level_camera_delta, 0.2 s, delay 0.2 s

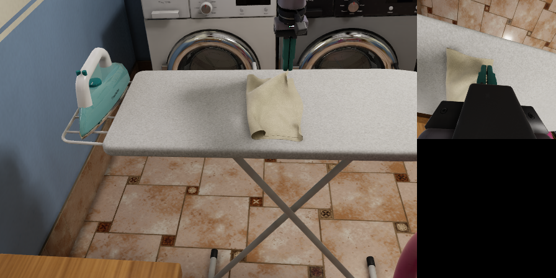R 169 625 1103, -3 100 4, 100 3 4, 2. Camera 1554, -5 62 79, 100 8 0

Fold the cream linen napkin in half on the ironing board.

R514530504497506498498
